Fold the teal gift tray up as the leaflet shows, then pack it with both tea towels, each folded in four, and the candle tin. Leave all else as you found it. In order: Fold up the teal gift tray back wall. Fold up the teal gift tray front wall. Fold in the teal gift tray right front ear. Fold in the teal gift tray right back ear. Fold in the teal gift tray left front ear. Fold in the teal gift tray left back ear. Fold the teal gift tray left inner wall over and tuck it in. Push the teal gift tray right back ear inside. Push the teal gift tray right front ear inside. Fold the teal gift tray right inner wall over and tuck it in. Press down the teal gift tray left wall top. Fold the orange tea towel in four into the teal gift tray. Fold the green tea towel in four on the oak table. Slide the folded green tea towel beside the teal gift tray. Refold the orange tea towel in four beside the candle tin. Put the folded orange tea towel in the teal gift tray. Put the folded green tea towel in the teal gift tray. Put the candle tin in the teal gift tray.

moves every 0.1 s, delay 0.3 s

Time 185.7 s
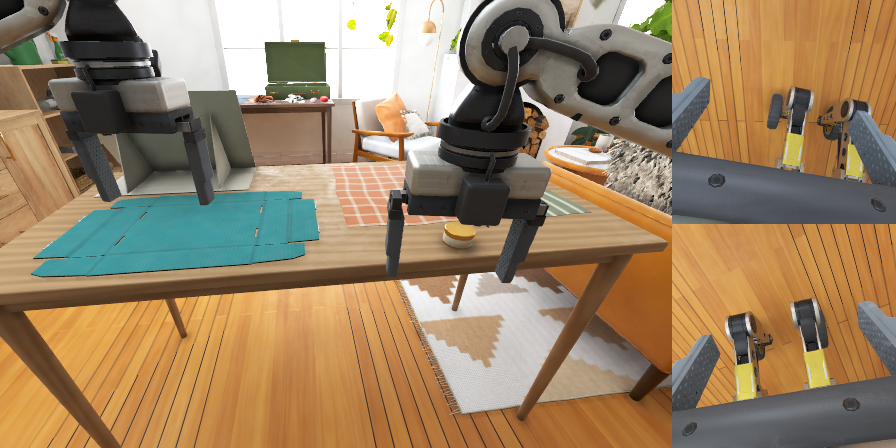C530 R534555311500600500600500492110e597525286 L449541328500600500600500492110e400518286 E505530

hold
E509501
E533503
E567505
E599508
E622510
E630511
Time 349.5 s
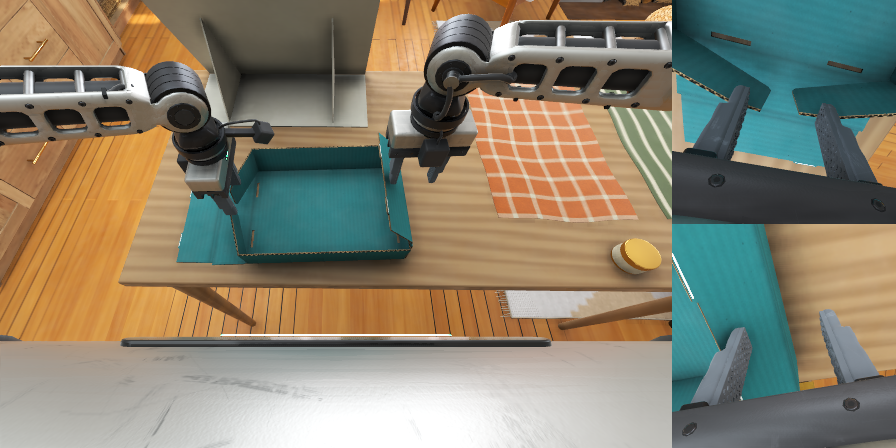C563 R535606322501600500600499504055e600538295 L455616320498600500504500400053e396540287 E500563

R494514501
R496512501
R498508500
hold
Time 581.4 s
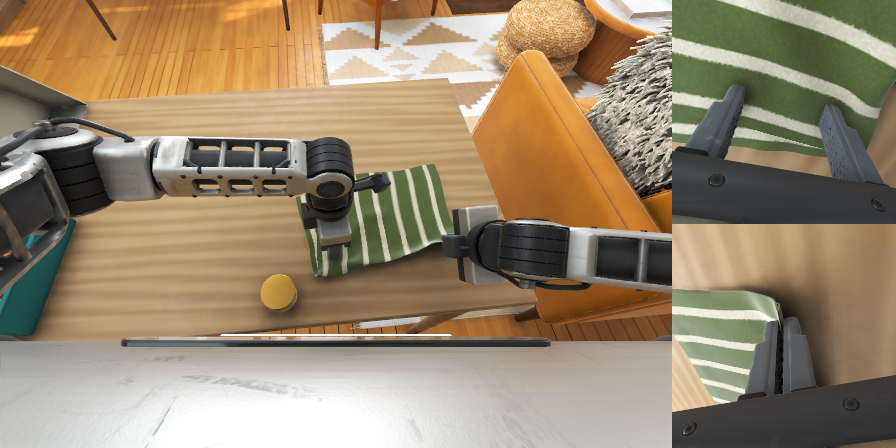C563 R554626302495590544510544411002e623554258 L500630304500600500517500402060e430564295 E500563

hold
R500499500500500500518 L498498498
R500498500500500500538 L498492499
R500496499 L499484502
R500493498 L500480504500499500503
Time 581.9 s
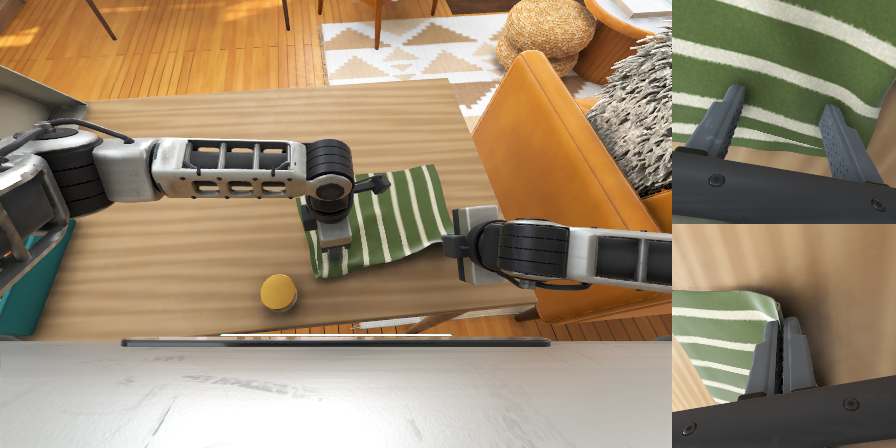C563 R554626302495590544510544411002e623554258 L500630304500600500518500402060e430565295 E500563

R501491499498500500500 L500486506500496500503
R501490501496500499507 L499494507500492500495
R500487502495500499500 L498498509500488500500
R499484503494500500500 L498498512500484500500
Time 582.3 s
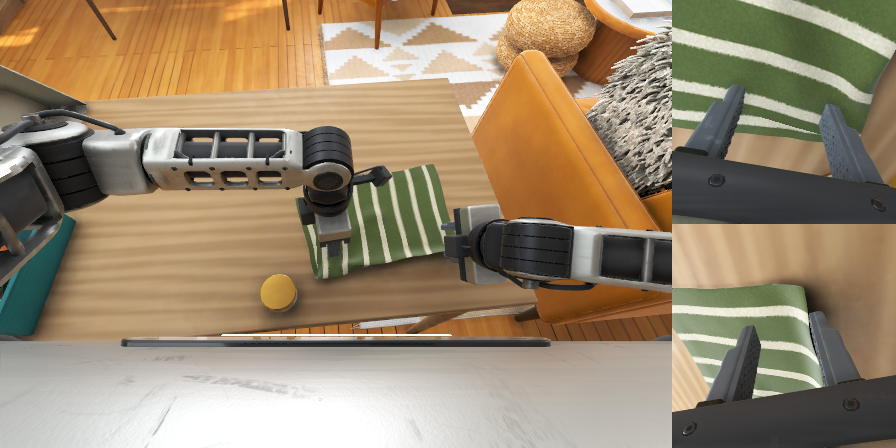C563 R554624301495590544510544411040e623553258 L500624304500600499518500402063e429562296 E500563

R499485506493500500500 L498497513500482500500
R499490510494500499500 L498497513500483500497
R499496515495500499500 L497497513500483500500
R499500518495500499505 L497497513500483500500
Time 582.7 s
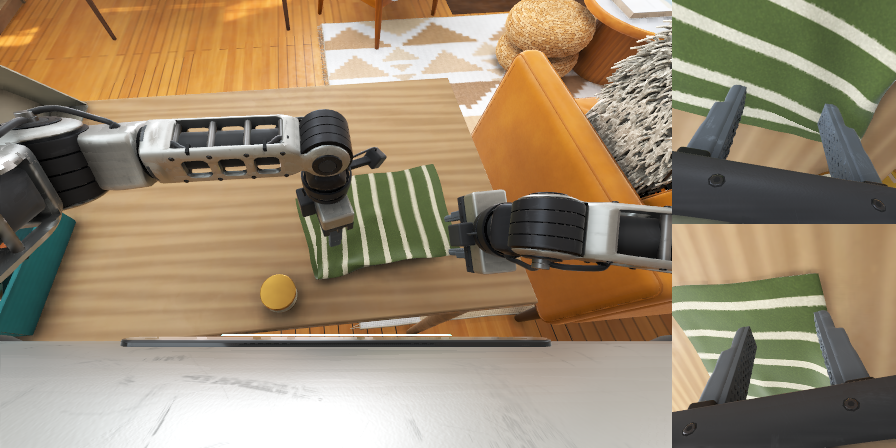C563 R554618302496593537510538408047e623551260 L499622308500600499535499406058e428562296 E500563

R499501519495500500500 L498496513500482500500
R500502520495500500497 L498496513500482500497
R500502520495500499500 L498497513500483500507
R499501520495500499500 L498497513500483500500
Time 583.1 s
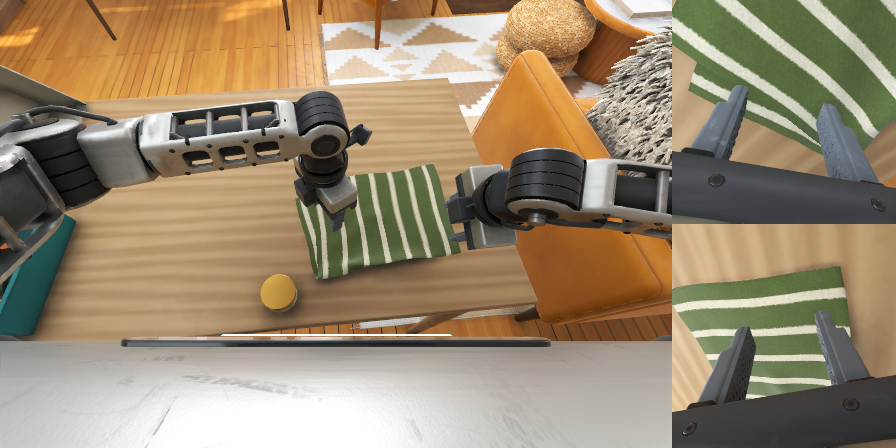C563 R554616308497596529510529405052e621550265 L498621314500600499558499419055e428562296 E500563

R499501520496500499500 L498497513500483500500
R500502520496500500500 L498497513500483501500e502497502
R500501521496500500500 L498497513500483500500e502497502
R500501521496500499500 L498498513500483500503e502499501
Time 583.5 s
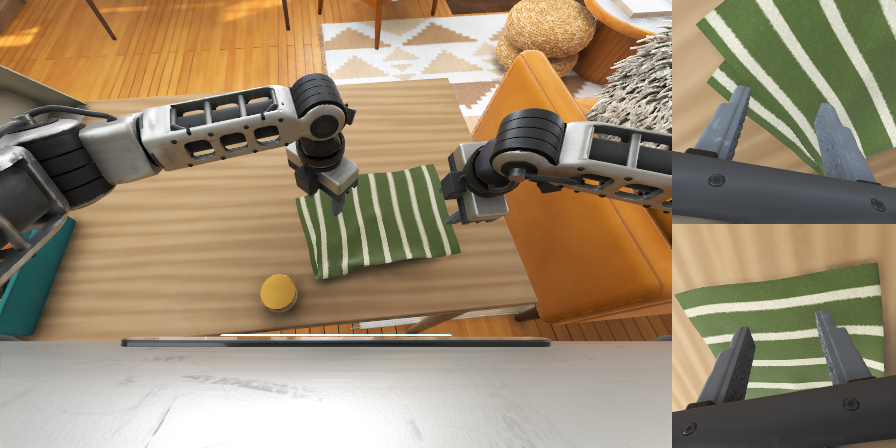C563 R554616317498598522511522403049e618551271 L497619320500600499578499437052e429563296 E500563

R500501520495500499500 L498502511500482500500e503502500
R499502520495500500500 L498505510501482500495
R499502520496500500500 L498506510501483500500
R499502520496500499500 L498507509500483500500
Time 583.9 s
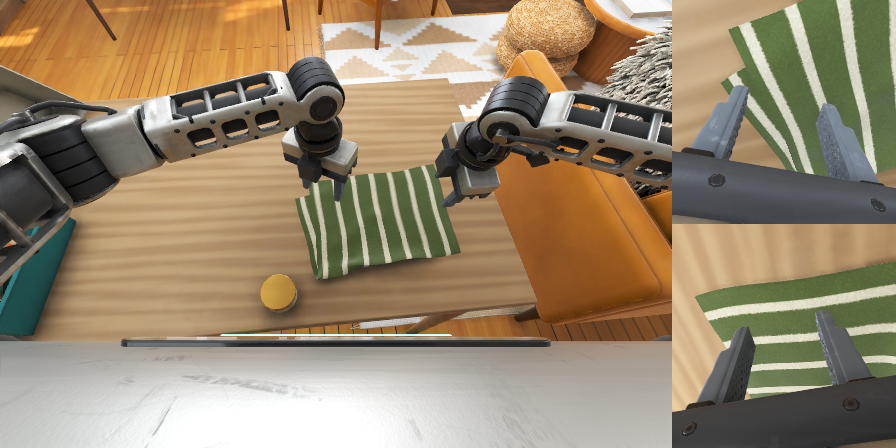C563 R553617326498599515511515402049e613552277 L496618325500600499591499459055e430562296 E500563

R500504518496500499500 L498507509500483500500
R500507517496500499500 L498507509500483500500
R500511515496500500500 L499506510500483500500
R500514512496500500500 L499506509500483500500
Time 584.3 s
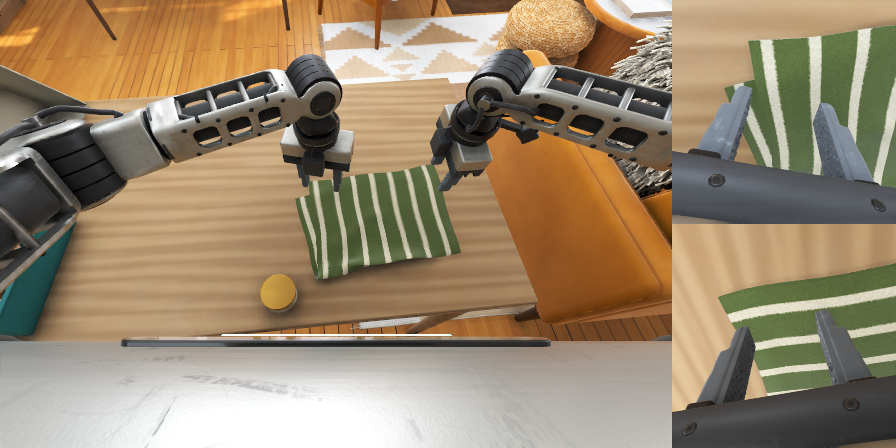C563 R553618334499600508511508401049e607552283 L495621329500600499599499485050e431564296 E500563

R501513509 L499505507500486500500
R500509506499500499500 L499504505500490500500
R500505503
R500501501500500500500
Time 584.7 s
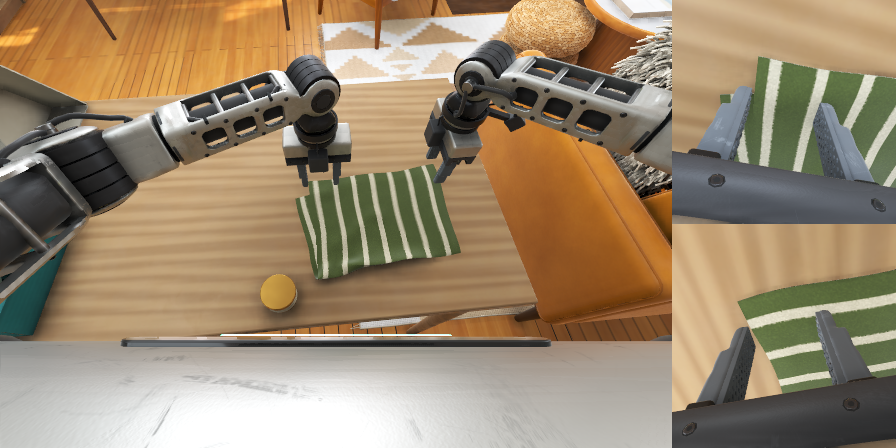C563 R553622341500600501511501401049e601554288 L495623334501600499599500511050e434565295 E500563

R500500500
R500500500
R500501500500500500503 L500501501500500500503
R501503501500499500500 L500503502500502500500
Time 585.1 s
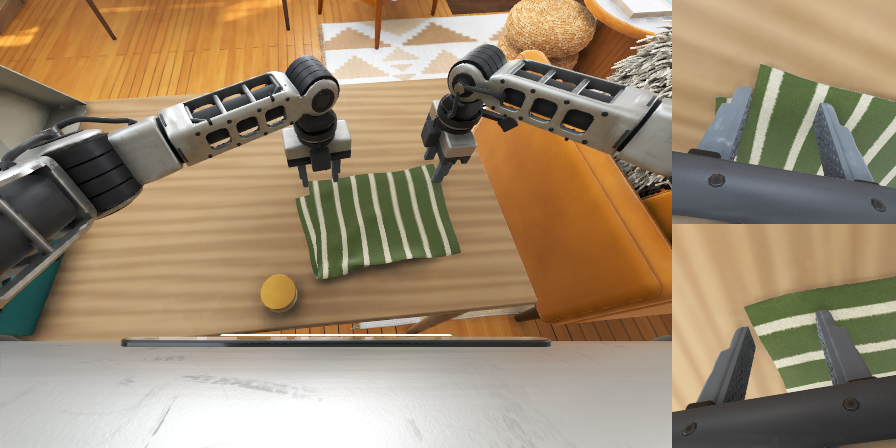C563 R553625343500600500511500401049e599555289 L495625335501600499598500520050e434566295 E500563

R501506501500498500493 L501506503500505500493
R502508501500498500500 L502508504500506500500
R502508500500498500500 L503508504501505500500
R501505500 L502505503501503500500
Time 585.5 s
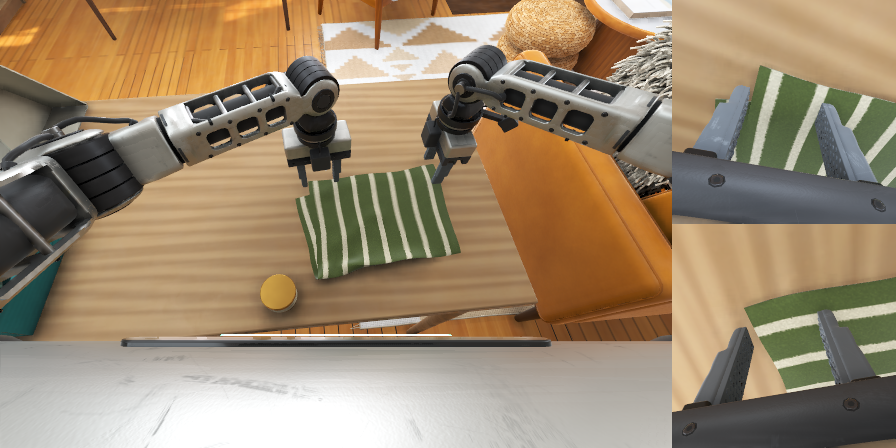C563 R553625343500600500511500401052e599555289 L495625335501600499598500519053e435566295 E500563

hold
hold
hold
hold
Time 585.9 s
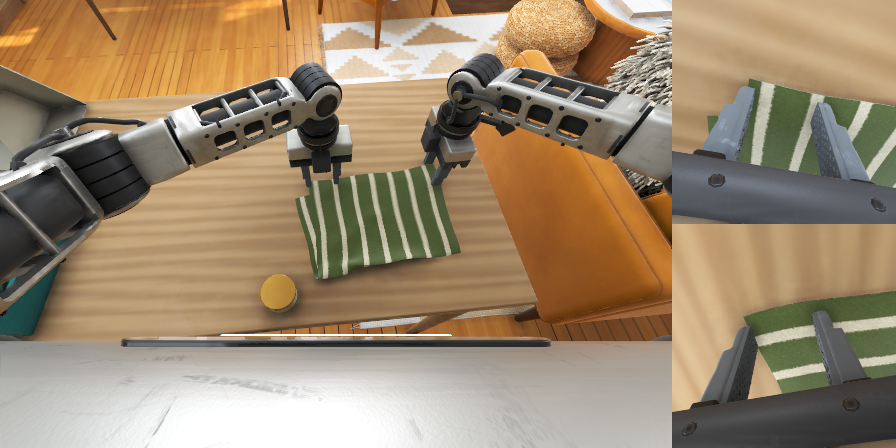C563 R554628343500600500514500401046e598556289 L495628337500600500599500511046e436566295 E500563

hold
L500501500
R500502500 L500502500
R500504500 L500504500
R500504500 L500504500
R500504500 L500504500
R500504500 L500503500
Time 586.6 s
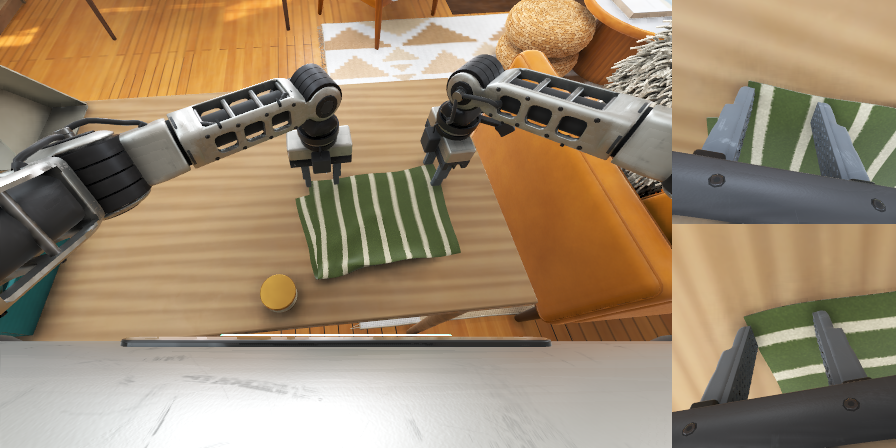C563 R554629343500600500514500401046e598556289 L495629337501600500599499512046e437566295 E500563

R500504500 L500503500
R500504500 L500504500
L500505500
hold
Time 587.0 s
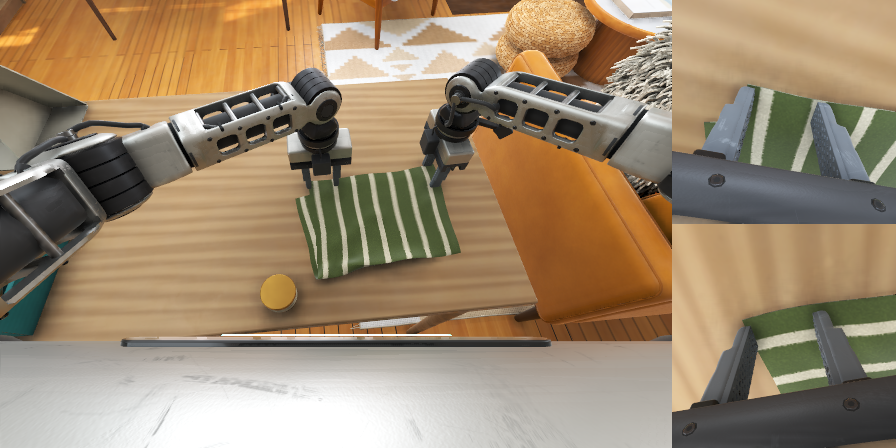C563 R554630343500600500514500401046e598557289 L495630337501600500599499512046e437567295 E500563

hold
hold
R500504500500500500494 L500504500499500500493
hold
L500503500
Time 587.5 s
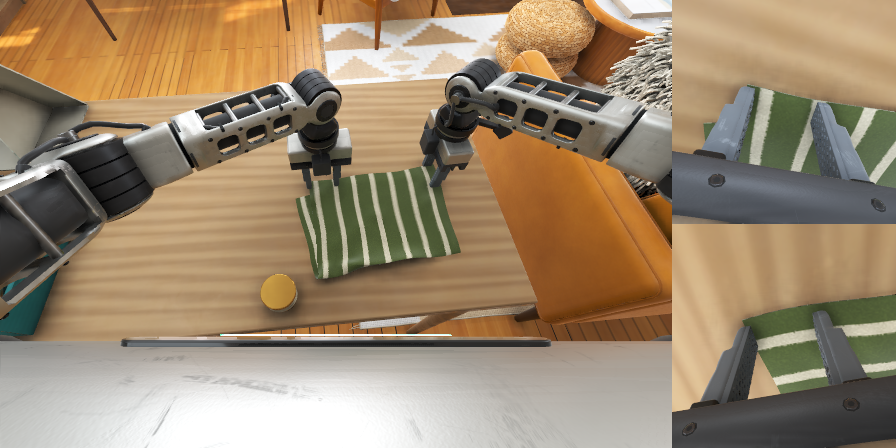C563 R554630343500600500514500401046e598557289 L495630337501600500599499511046e437567295 E500563

L499503499500500501500
R501503500500500500495 L499504499500500501496
hold
R501504500
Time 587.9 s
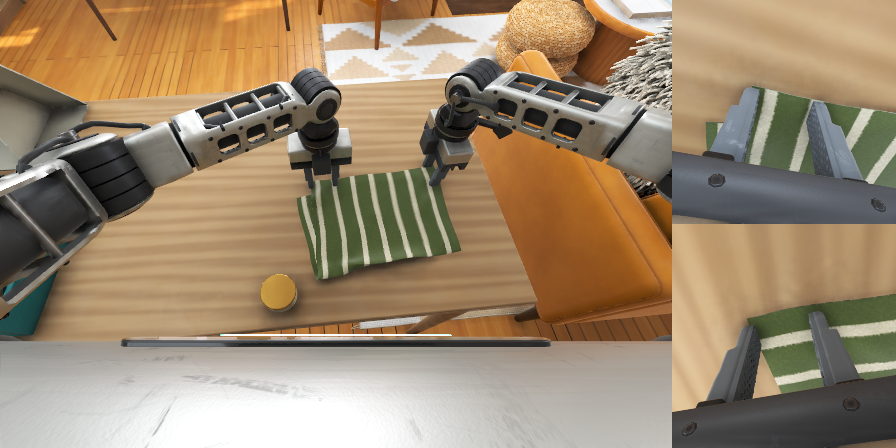C563 R554630343500600500514500401040e598557289 L496630337501600499599499511039e437567295 E500563

hold
R501504500500500499495 L499504500500500501494
hold
hold
L498505500
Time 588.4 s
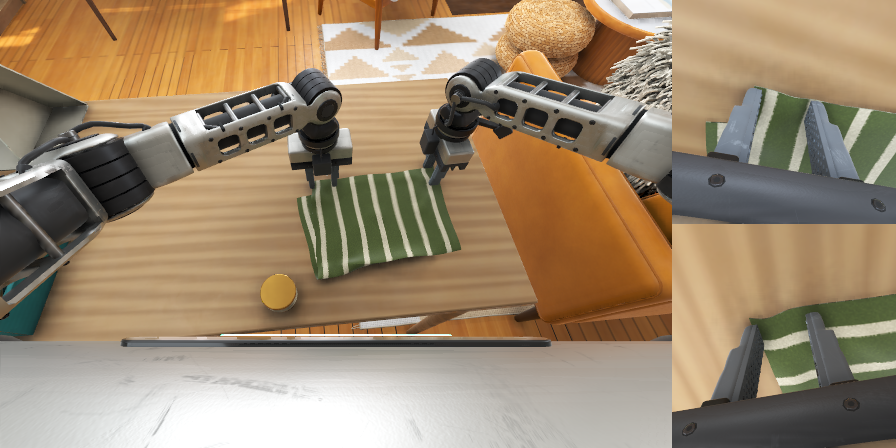C563 R554630343500600500514500401031e598557289 L496630337501600500599499511030e437567295 E500563

R501503500500500500494 L498505499499500501495
L498504499
R501504500
hold
R501504500500500499495 L498505499500500501494
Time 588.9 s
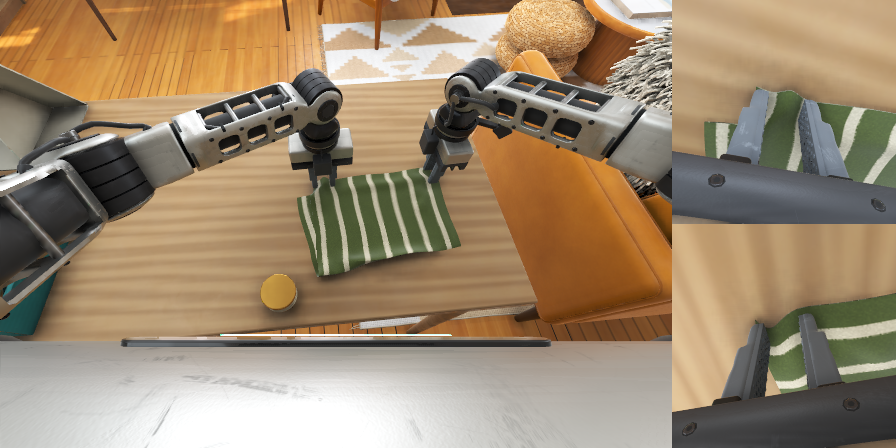C563 R554630343500600500514500401025e598557289 L496630337501600500599499511026e437567295 E500563

hold
hold
L498505500499500501500
R501503500500500500494 L498504500499500501495
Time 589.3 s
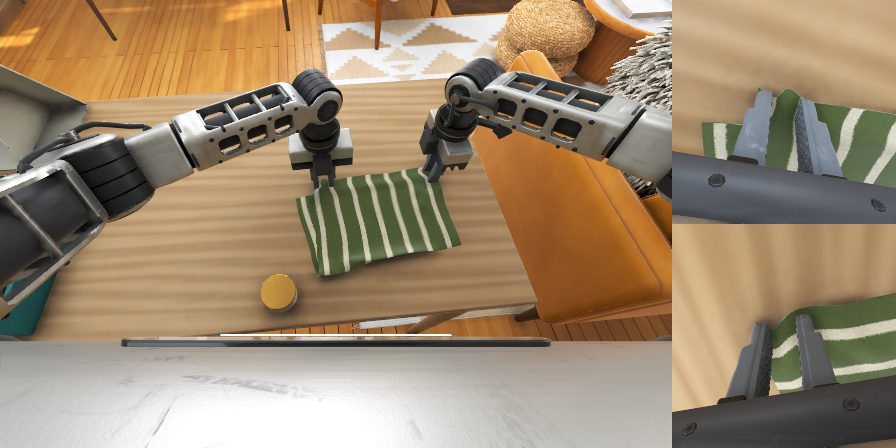C563 R554630343500600500514500401020e598557289 L496630337501600500599499511020e437567295 E500563

hold
R501504501
L497505499
R501504500500500500495 L497505499500500501494
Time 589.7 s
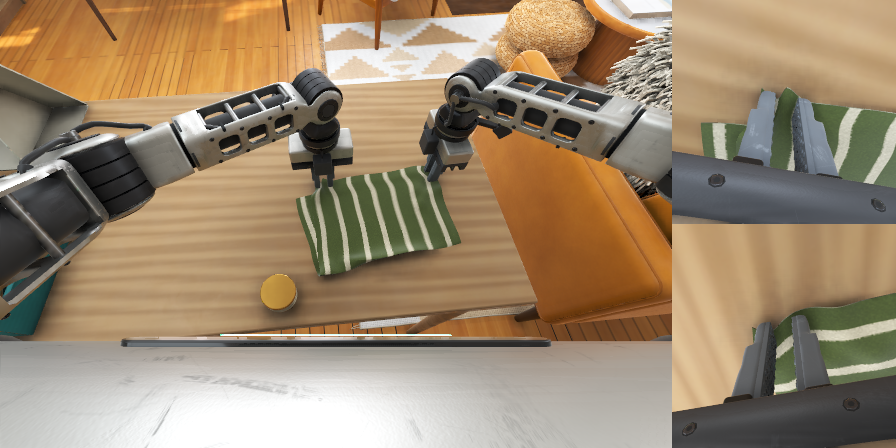C563 R554630343500600499514499401015e598557289 L496630337501600500599499511016e438567295 E500563

hold
L498504500
hold
R501504500500500499497 L498505500499500501497
L498505500499500501505
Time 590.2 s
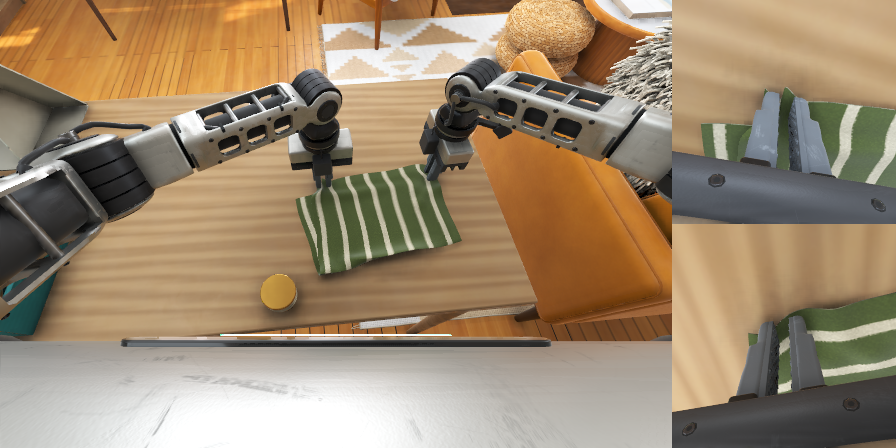C563 R554630343499600499514500401010e598557289 L496630337501600500599499511010e437567295 E500563

hold
L499504499
R501503500500500500495 L499504499500500500495
hold
R501504500
